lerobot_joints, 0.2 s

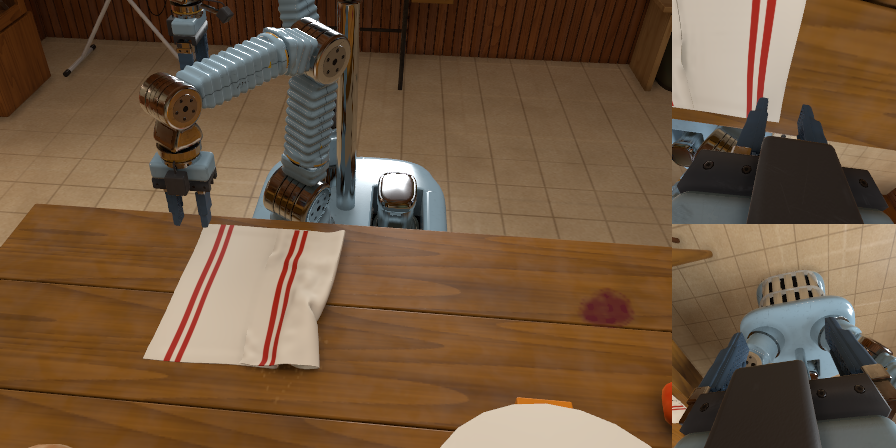R joints -45 14 12 83 -14 100 57, 312 17 887, 0 0 -100, 0 -100 0, 94. L joints 63 -26 11 102 -7 88 37, 200 469 824, 0 0 -100, 100 0 0, 38. Torso joints 244. Camera -132 1281 1490, 8 -77 -63, -99 -10 1
{"right_j1.pos": -44.8, "right_j2.pos": 13.5, "right_j3.pos": 12.1, "right_j4.pos": 83.3, "right_j5.pos": -13.7, "right_j6.pos": 100.4, "right_j7.pos": 56.5, "right_grip.pos": 100, "left_j1.pos": 62.5, "left_j2.pos": -26.1, "left_j3.pos": 10.7, "left_j4.pos": 102.1, "left_j5.pos": -7.4, "left_j6.pos": 87.7, "left_j7.pos": 36.9, "left_grip.pos": 40, "t1.pos": 244.1}

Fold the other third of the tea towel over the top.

{"right_j1.pos": -44.8, "right_j2.pos": 13.5, "right_j3.pos": 12.1, "right_j4.pos": 83.4, "right_j5.pos": -13.7, "right_j6.pos": 100.3, "right_j7.pos": 56.5, "right_grip.pos": 100, "left_j1.pos": 62.5, "left_j2.pos": -26.9, "left_j3.pos": 9.5, "left_j4.pos": 108.1, "left_j5.pos": -7.6, "left_j6.pos": 82.5, "left_j7.pos": 35.9, "left_grip.pos": 40, "t1.pos": 244.5}
